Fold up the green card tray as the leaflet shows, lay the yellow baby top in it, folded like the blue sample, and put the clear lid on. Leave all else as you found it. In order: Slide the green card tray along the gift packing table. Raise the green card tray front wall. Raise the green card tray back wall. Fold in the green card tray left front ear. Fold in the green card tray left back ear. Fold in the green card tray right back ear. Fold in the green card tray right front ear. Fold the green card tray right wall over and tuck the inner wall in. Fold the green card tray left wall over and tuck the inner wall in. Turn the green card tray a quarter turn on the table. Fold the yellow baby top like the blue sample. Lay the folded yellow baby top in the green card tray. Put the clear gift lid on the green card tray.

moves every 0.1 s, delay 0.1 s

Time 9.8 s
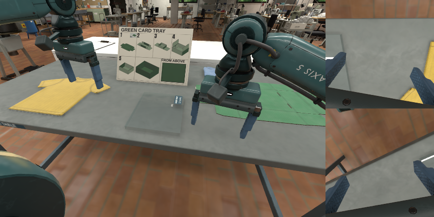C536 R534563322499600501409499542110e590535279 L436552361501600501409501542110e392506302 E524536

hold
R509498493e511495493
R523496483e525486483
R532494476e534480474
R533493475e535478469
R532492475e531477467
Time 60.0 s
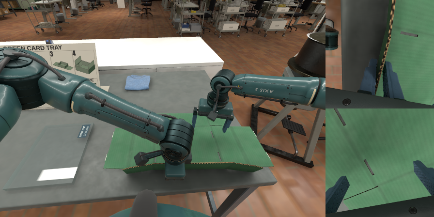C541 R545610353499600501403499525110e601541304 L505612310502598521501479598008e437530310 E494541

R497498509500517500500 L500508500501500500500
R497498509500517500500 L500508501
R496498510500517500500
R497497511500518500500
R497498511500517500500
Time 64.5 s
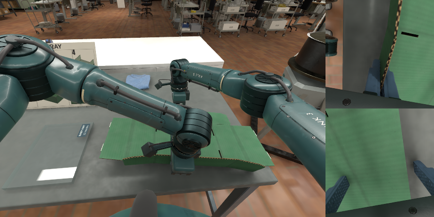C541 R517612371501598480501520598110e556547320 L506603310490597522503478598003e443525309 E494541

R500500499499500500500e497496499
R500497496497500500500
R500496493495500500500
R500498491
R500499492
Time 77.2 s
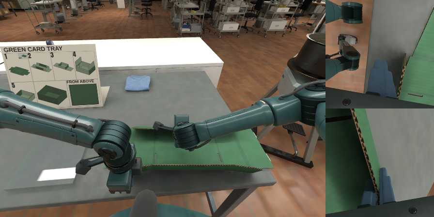C541 R516614355501568573501427568002e584548313 L473612298502600500501500600000e403532300 E494541

hold
hold
hold
hold
hold
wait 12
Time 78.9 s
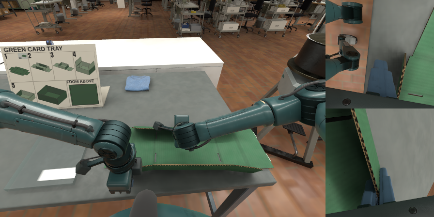C541 R516614355501568573501427568002e584548313 L473612298502600500501500600000e403532300 E494541

hold
R500500502497500499500
R500500502492500499500
R500500503488500500500
R501499503484500500500
R501499504482500499500
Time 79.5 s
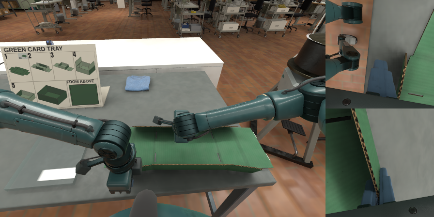C541 R516614357501578563501437578002e584545314 L473612298502600500501500600000e403532301 E494541

R501499504481500499500
R501499504482500499500
R501499504482500499500
R500500504482500499500
R500500504482500499500
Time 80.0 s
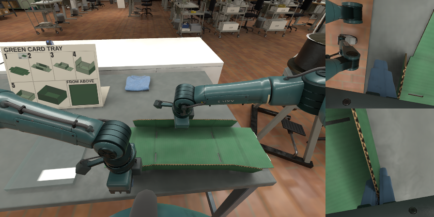C541 R516612359501596529501471596002e582541315 L473612298502600500501500600000e403532300 E494541

R500500504482500499500
R500500504482500499500
R500501504482500499500
R500501504483500499500
R500501504484500499500
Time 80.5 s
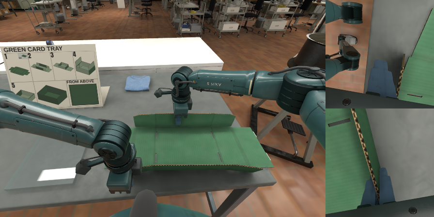C541 R516612361500600494500506600002e572543318 L473612298502600500501500600000e403532300 E494541

R500502503487500499500
R500501502493501499500
hold
R500501500500500499500
hold
hold
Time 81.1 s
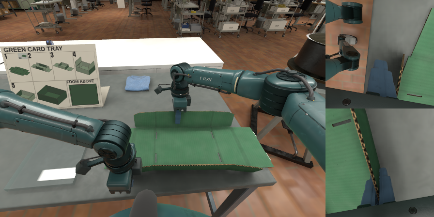C541 R516612362500598482501518598002e566545319 L473612298502600500501500600000e403532300 E494541

R501501500499500499540
R501499501499500499540
R500493502499500499540
R499484503500500500540
R499474503502500500540
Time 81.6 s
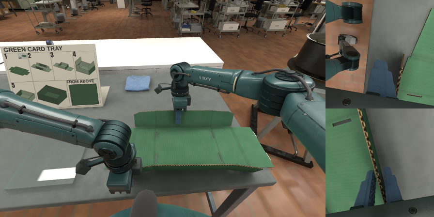C541 R516610363501598480501520598024e565544319 L473612298502600500501500600000e403532300 E494541

R500469503504500500540
R500468500508500500540e514477498 Le500501500
R502471497510499500540
R507484492507492500540
R512499489503485501540
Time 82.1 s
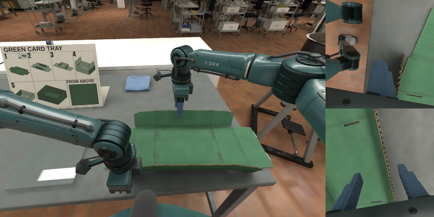C541 R516596363501600491500509600065e571535318 L473612298502600500501500600000e403533300 E494541

R514506488501482501536
R514507488501481501500
R514506487501481501500
R515507487501481501500
R515506488502481501500
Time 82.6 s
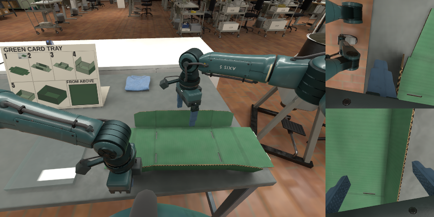C541 R523597357501600495468505595110e582535315 L473612298502600500501500600000e402533300 E494541

R515506488501481500500
R516509487501481500500
R516511486500481500500
R517512484499481499500
R517514483499481498500
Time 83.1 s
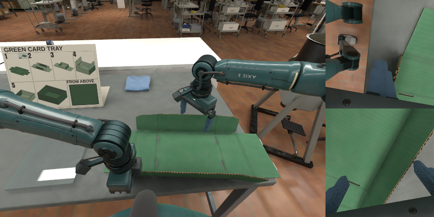C541 R531599351499600502435498576110e595536309 L473612298502600500501500600000e403533301 E494541

R517517483498481498500
R517519483497481497500
R516524484496480496500
R514528484495480494500e502506499
R514532483494479493500e500506500
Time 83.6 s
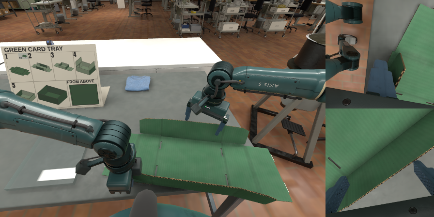C541 R537601346494600507413491549110e604537303 L473612298502600500501500600000e403533301 E494541

R511528485495479494500
R508519487496479496500 L501499502500500500500
R507515489498479497500
R509514491499480498500
R509514493499482499500
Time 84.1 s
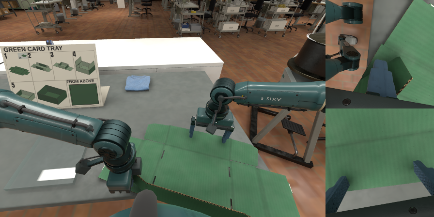C541 R542612339499600502401499514110e605540301 L473612298502600499501501600000e403532300 E494541

R505513495499489500500
R502512498
R501511500
R500509500
R500505500
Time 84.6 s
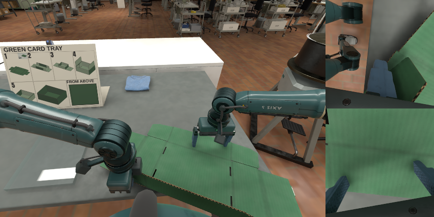C541 R543618337499600501400499501110e606542300 L473612298502600499501501600000e403532300 E494541

R500505500500500500500
hold
hold
R499504503
R498504506500499500500
R496504511500497500500
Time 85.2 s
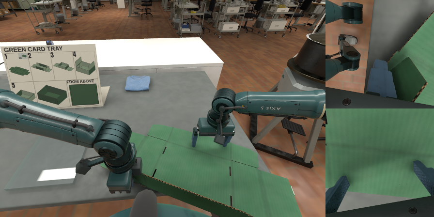C541 R543618338499600501400499500109e606543300 L473612298502600499501501600000e403533301 E494541

R495504514500496500500
R495504517500496500500
R495504517500495500500
R495504518500495500500
R495504518501495500500
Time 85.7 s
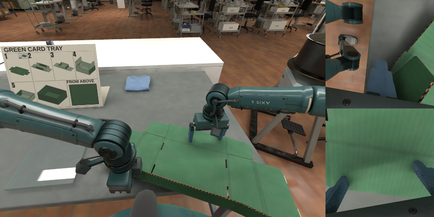C541 R540618346499600500400499492110e600543305 L473612298502600499501501600000e403533301 E494541

R495504518501495500500
R495504518500496500500
R495504516500496500500
R495504514501496500500
hold
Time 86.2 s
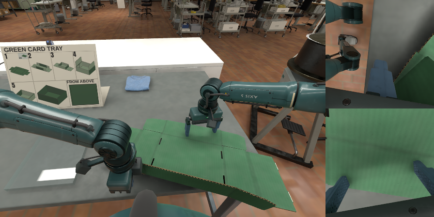C541 R538618353499600500401499484110e596544308 L473612298502600499501501600000e403533301 E494541

R499504504
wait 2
R500501502
R500498502
R500494501
R500490500
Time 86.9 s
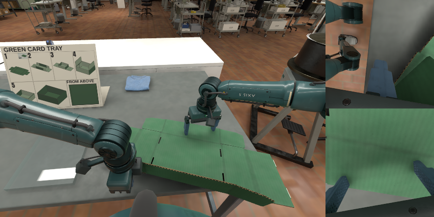C541 R538618355499600500401499483110e595544308 L473612298502600499501501600000e403532300 E494541

R500488498
R500487496e504490498
R499486495
R498484494
R498483492 L500501500
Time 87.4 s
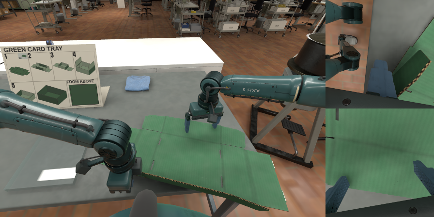C541 R537611353499600501401499483110e596539307 L473612298502600499501501600000e403533300 E494541

R499482491
R498483491
R498482492
R498481492
R499480493
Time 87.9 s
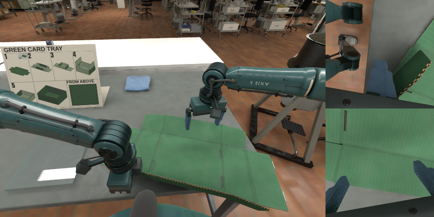C541 R536602349499600501401499483110e598536306 L473612298502600499501501600000e403533300 E494541

R499479495
R499480497
R499488498
hold
R500500500
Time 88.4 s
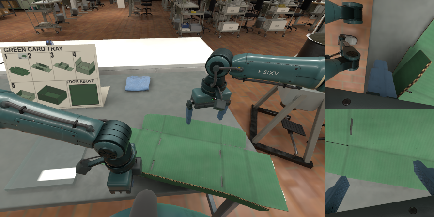C541 R536592346499600501401499483110e600532305 L473612298502600499501501600000e403533301 E494541

hold
L500497500500501500500
R499500502499504500500 L500484498500504500500
R499501504499508500500 L500471497500507500500
R499502505499513499500 L502471498502507500500
R499503507499516498500 L504477499503505500500
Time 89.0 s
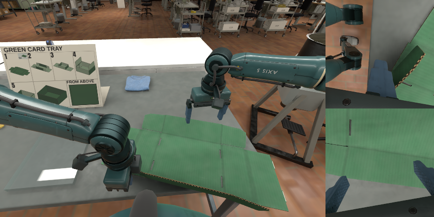C541 R536592347499600500401499489110e599532306 L473606297502600499506501600000e402529300 E494541

R498503508499518498500 L505480500503505499500
R499502507500517499500 L504482500503504499500
R500501504500511499500 L502488500502502500500
hold
hold
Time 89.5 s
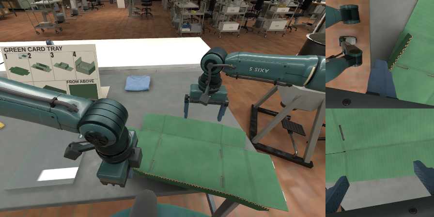C541 R535594351502600499402502517110e596533308 L475595297503600505514495599000e402523299 E494541

hold
R499501504500507500500e496496502 L506500499501501500540
R499502508499515499500 L513499499503502499540e513496506
R499502509499518499500 L521499500505503499540e522494510
R499503507499519499500 L527498499506504499534e529494512
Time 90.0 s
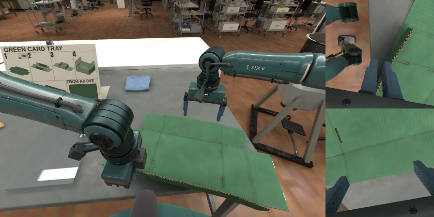C541 R535594353502600497405503531110e594532309 L479595297504600507516492598015e405522300 E494541

R499503507499518499500 L530498499507504499500
R499503508499518498500 L530497500507504499500
R499502509499518498500 L530498499507504499500
R499503508499518499500 L530500497506504499500
R499503508499518499500 L530502495504502499500
